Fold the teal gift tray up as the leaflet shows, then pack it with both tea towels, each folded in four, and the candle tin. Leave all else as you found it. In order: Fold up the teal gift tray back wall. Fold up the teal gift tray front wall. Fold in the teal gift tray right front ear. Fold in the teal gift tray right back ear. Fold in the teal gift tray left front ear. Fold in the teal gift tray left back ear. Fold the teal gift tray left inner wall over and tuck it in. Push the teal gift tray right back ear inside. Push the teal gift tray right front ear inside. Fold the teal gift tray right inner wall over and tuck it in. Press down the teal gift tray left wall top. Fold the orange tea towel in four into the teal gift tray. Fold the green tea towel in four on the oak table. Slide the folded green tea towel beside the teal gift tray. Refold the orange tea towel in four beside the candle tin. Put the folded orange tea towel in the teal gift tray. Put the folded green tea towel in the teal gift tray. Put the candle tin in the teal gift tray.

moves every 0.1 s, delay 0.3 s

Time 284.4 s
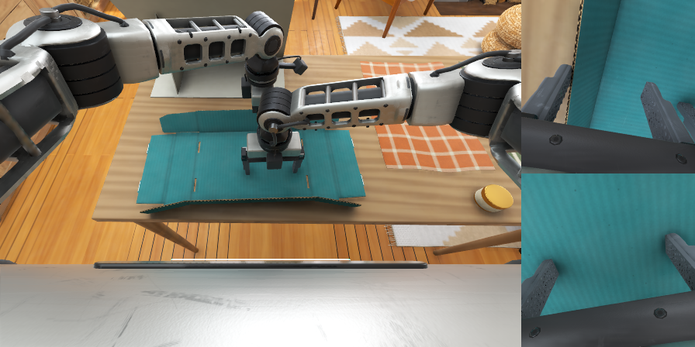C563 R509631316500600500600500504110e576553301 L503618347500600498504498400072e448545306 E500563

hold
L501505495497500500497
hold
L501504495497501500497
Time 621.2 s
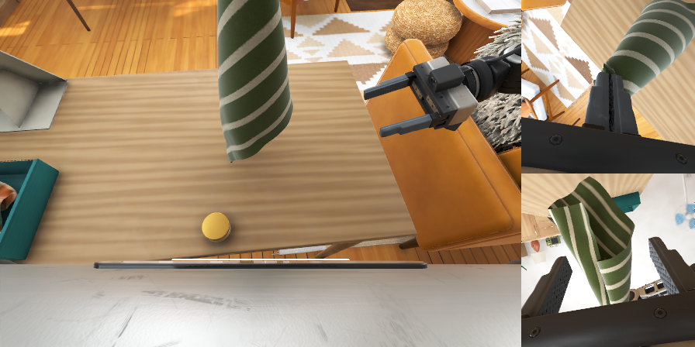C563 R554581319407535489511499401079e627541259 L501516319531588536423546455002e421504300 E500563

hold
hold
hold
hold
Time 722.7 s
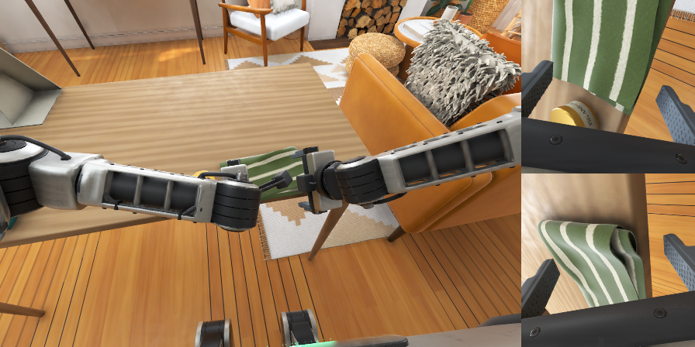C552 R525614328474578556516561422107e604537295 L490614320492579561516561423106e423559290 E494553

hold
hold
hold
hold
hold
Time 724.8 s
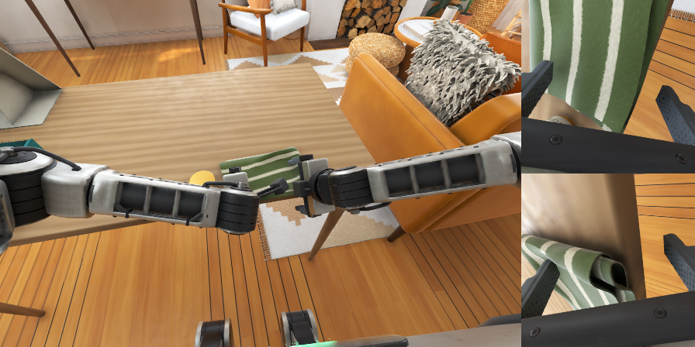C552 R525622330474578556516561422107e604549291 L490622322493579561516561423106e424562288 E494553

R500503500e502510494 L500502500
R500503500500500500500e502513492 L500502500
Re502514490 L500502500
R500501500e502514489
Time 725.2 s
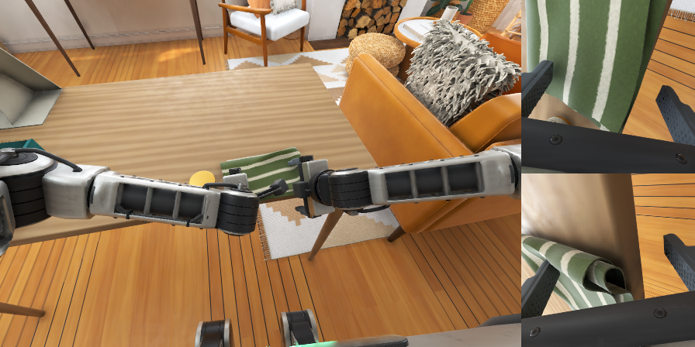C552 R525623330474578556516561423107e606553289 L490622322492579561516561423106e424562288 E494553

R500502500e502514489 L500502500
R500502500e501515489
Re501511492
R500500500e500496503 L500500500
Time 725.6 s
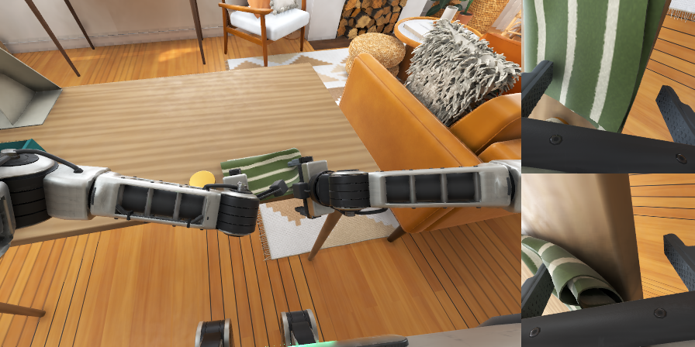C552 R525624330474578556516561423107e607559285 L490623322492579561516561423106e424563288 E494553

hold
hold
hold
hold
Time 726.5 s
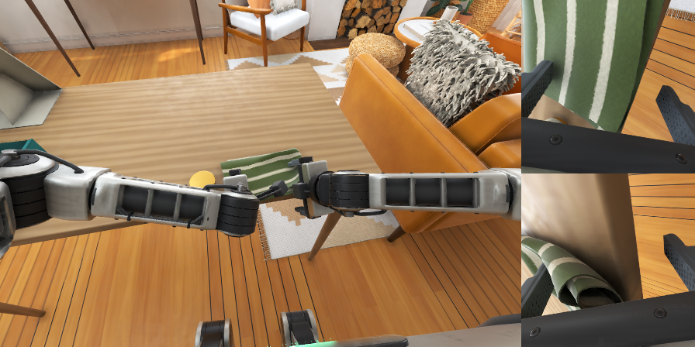C552 R525624330474578557516561423107e607561283 L490623322493579561516562423106e424563288 E494553

R501500499499500500496e501504496
R501499498499500500492e501502497 L500499498500500500485
R501499498 L500501497
R501500498500500500495 L500501497499500500496
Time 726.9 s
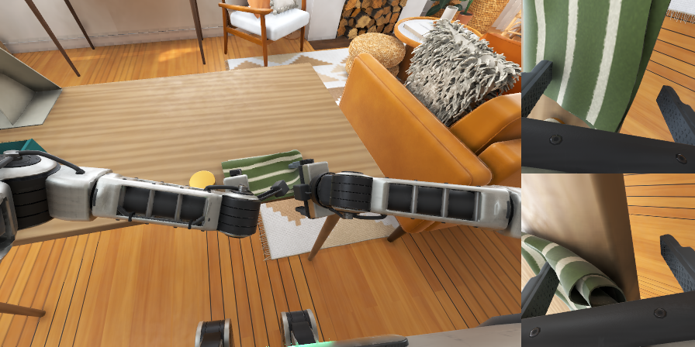C552 R525623329474578557516562423100e608567277 L490623322493578562516562423096e424563288 E494553

R501500498
R500500497499500500496 L500501498499500500495
R500499498 L501500497
R500500498499500499496 L501501497499500499496
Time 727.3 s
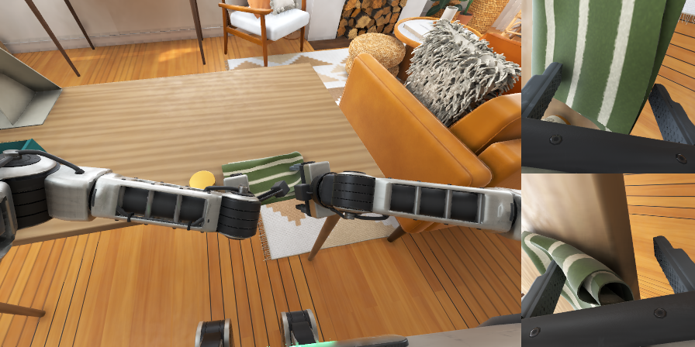C552 R526622329473578557516562423088e608567276 L490622321493578562516562424089e424563288 E494553

R500500498 L501500497
R500500498499500500495 L500501497498500500495
R501499498 L500501498
R501500498 L500501498499500500500
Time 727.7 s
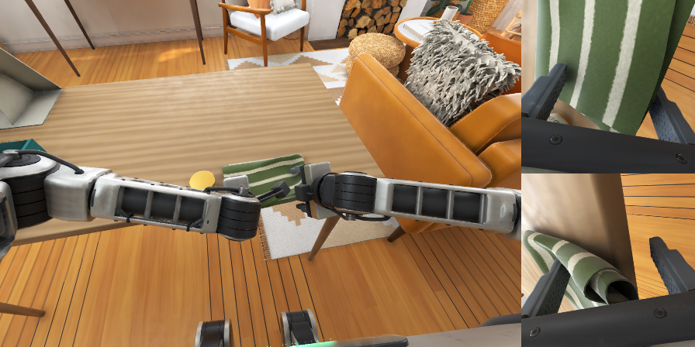C552 R526622328474578557516562423081e608567276 L490622321493578562517563424081e424563288 E494553

hold
hold
hold
R500498500500500500500 L500498499
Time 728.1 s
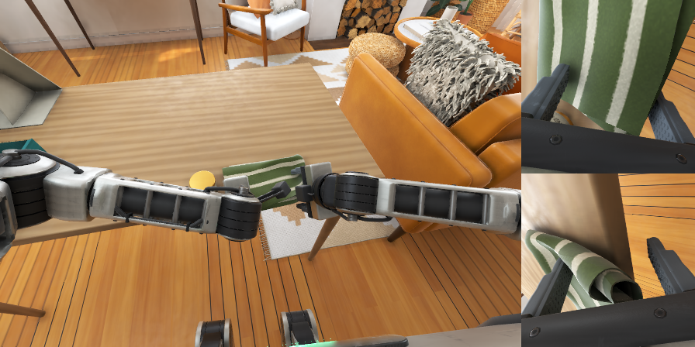C552 R526621327474578556516561423076e609567276 L491621320493578562516562423076e424563288 E494553

R499495500 L500495500
R499491500 L500492501
R500489500500500500494 L500490500500500500494
R501490500 L500489499
R500491498500500500492 L500490498500500500491
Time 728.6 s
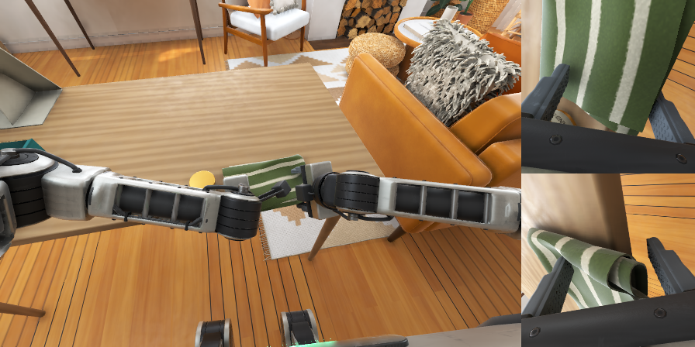C552 R526620327474578556516561423076e609566276 L491620320493579561516562423076e424563288 E494553

R500491497 L500491498
R501491497501500500491 L501492497500500500491
R501492497 L501493497
R501494496500500500491 L501494496500500500491
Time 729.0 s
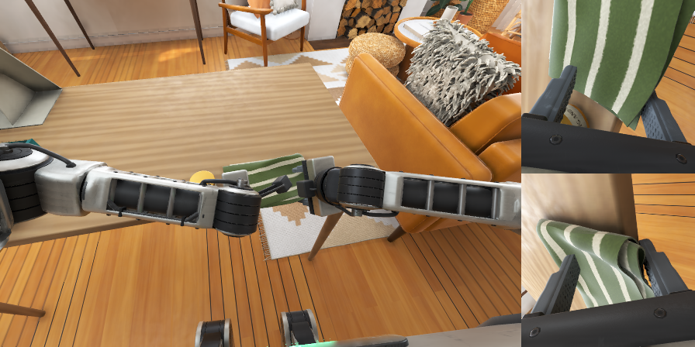C552 R526615326474578556516561422062e610565277 L491615319493579561516561423062e423561289 E494553

R500496496 L501496496
R500498496500500500491 L501498496500500500491
R501500496 L501500496
R501502496500500500491 L501502495500500500491
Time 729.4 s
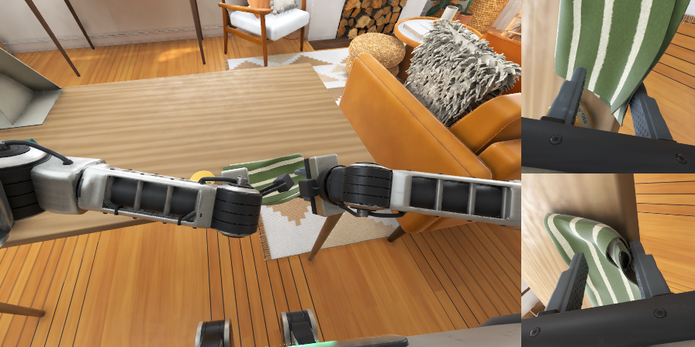C552 R526612324474578557516562423044e611564276 L491612318493579561516561423044e423560289 E494553

R501503496 L501503495
R501504496500500500491 L501503496500500500491
R501504496 L501503496
R501503496500500500492 L501504496500500500491
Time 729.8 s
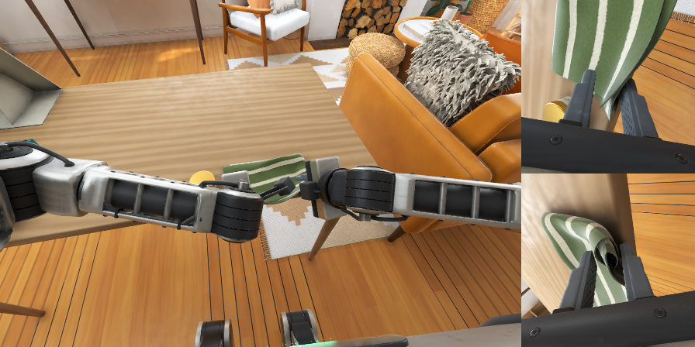C552 R526612323474578557516562423026e611564276 L491613316493579561516562423026e424561289 E494553

R501503496 L501504496
R501504496499500500495 L501503496500500500495
R501503496 L501503496
R501506495 L500507495
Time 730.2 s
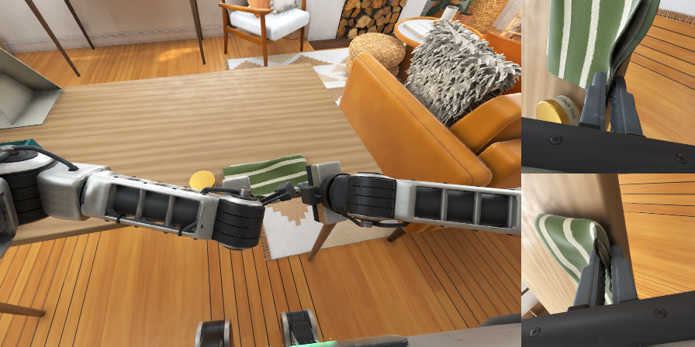C552 R527614321474578557516562423008e612564274 L492614314493579561517562423007e424562289 E494553

L500507496
hold
hold
R501502499497500499500 L499502499496500500500
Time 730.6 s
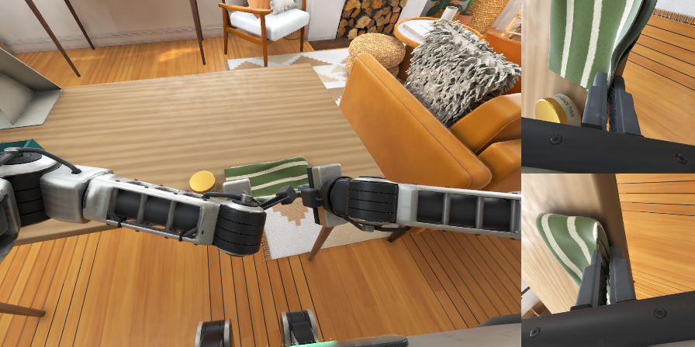C552 R527614320473577558516563424005e612564274 L492614313493577563517563424005e425563289 E494553

R500497499 L499497500
R499491502496500499500 L499491502495500499500
R499485505495500499500 L499484505496500499500e496487505
R498481508495500499500 L499481508496500499500
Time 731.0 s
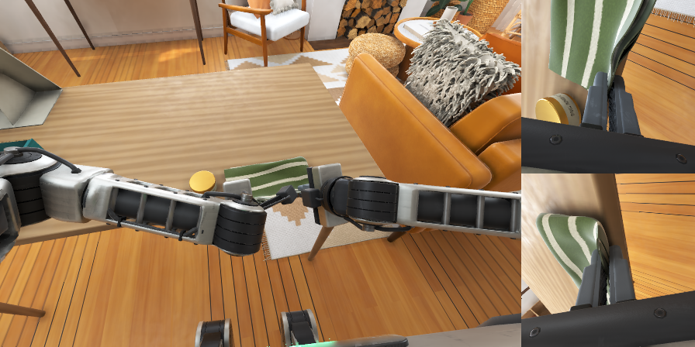C552 R527613320473578557516562423005e612564274 L492613313493578562516562423004e425562289 E494553

R498481509495500499500 L499481509495500499500
R498482510495500499500 L498482509494500499500
R499483509494500498500 L497482510494500499500
R499482509494500498500 L497482509494500499500
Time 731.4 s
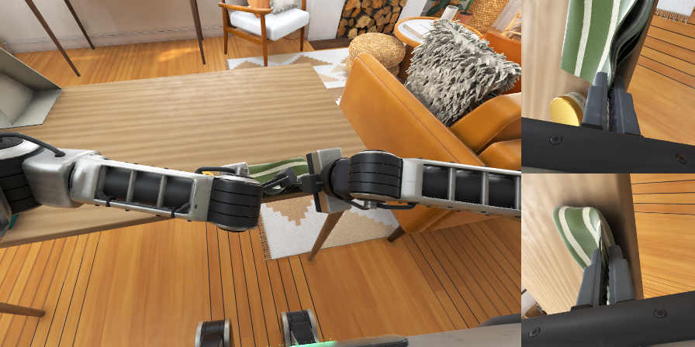C552 R526606322474582552517556419005e611561277 L492607315494582556517557419004e423558290 E494553

R498482509494500499500 L498482509494500499500
R498482509493500499500 L498482509493500499500
R498482508492500498500 L498481509493500499500
R498481507492500498500 L498482508492500498500
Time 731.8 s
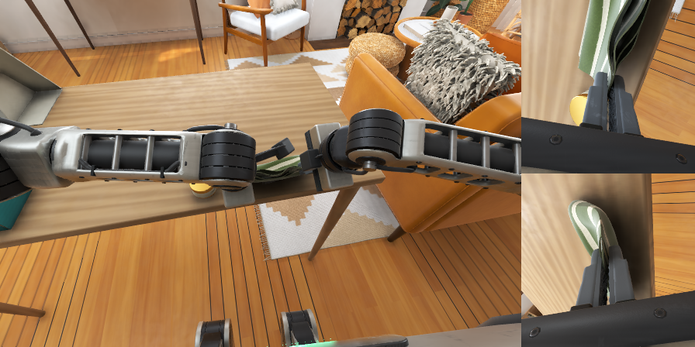C552 R526599326476586545518549415005e609558283 L491599319496587549518549415004e421553291 E494553

R498482508492500498500 L499482507492500498500
R498482508492500498500 L499482507492500498500
R499481507492500498500 L499481507492500499500
R499480506492501498500 L499481506492500499500
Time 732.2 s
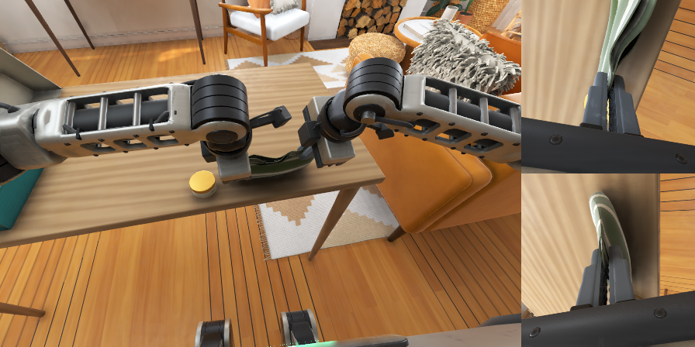C552 R525591330478591534519538410005e605554289 L490591323498592539519538410004e420548292 E494553

R499481505492500498500 L499481504492500498500
R499480504492500499500 L499480503492499498500
R500479502492500499500 L500480502492500498500
R500479501492500498500 L500480501491500498500e501482503
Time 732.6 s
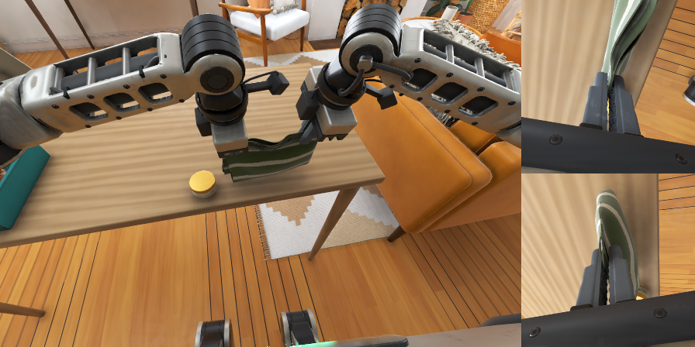C552 R524582333481595523519527406005e600550294 L489582326500596528520527406004e421544294 E494553

R500480500492500498500 L500481500492500499500e500477503
R500484500493500498500e493486507 L500484500493500499500e500480503
R500488500495500499500e496486505 L500488500495500499500e501486502
L500493501e499492500
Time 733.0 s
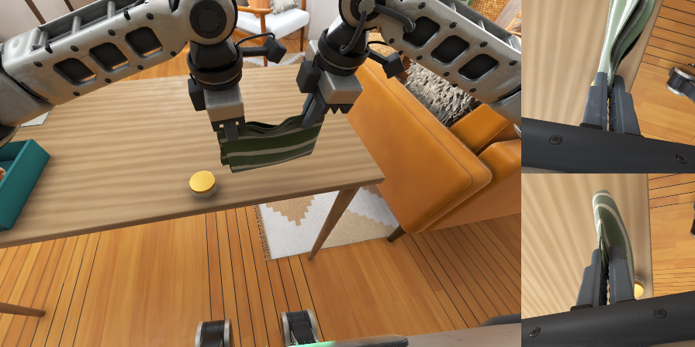C552 R524573334483598512520515403005e596545299 L489574326503599515521515403004e422539295 E494553

R500498500499500500500 L500498500499500500500
hold
hold
hold
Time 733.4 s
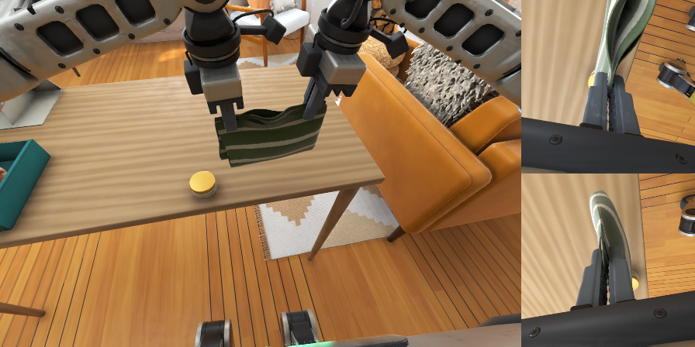C552 R524569334484599506520509402005e594540301 L489570326504599510521509403004e422533296 E494553

hold
R500501500
hold
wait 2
B500500501
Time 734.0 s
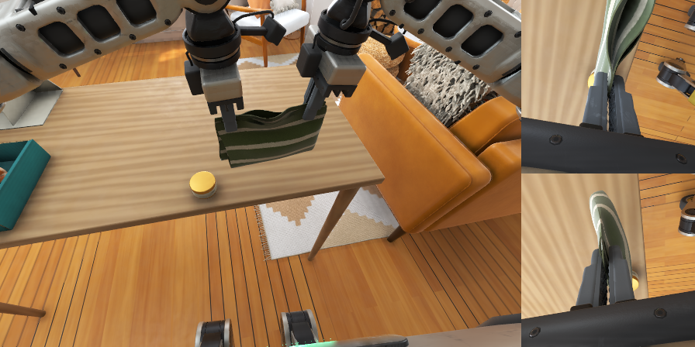C552 R524570334484599505520509402005e594540301 L489570326503599509521509403004e422532296 E494553

B500500506
B500500512
B500500519
B500500526
R499500500 B500500532
L499500500 B500500537
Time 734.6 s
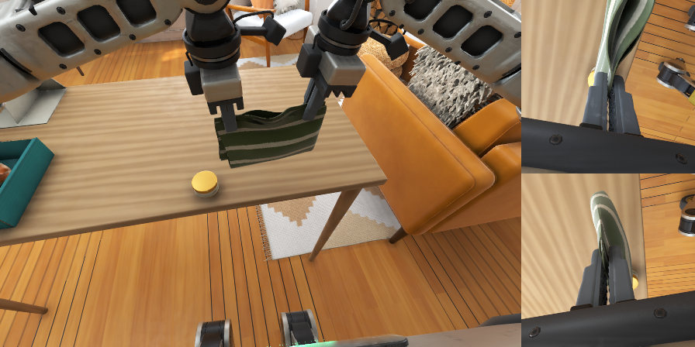C552 R524570334484599505520509402005e594540301 L489570326503599510521509403004e422533296 E494553

B500500543
B500500549
R499500500 B500500554
B500500559
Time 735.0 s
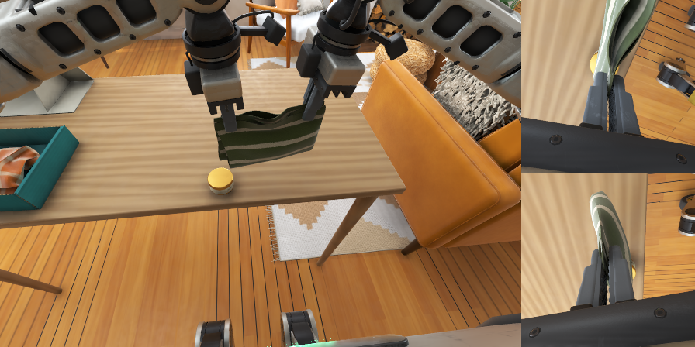C552 R524570334484599505520509402005e594540301 L489570326503599510521509403004e422532296 E494553

B500500564
B500500568
L499500500500499500500 B500500571
R500500500500499500500 B500500575
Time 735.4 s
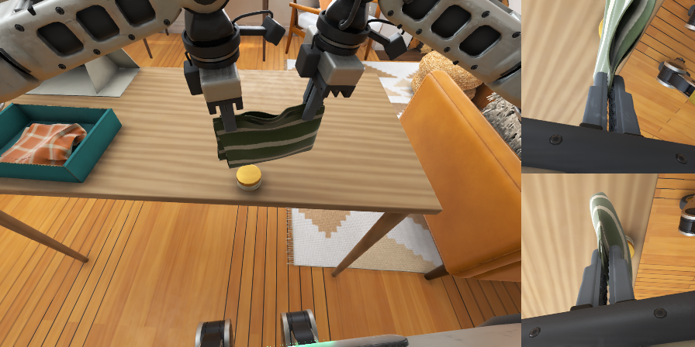C552 R524570334484599505520508402005e593540301 L489570326503599509521509403004e422533296 E494553

B500500578
B500500580
B500500582
B500500583
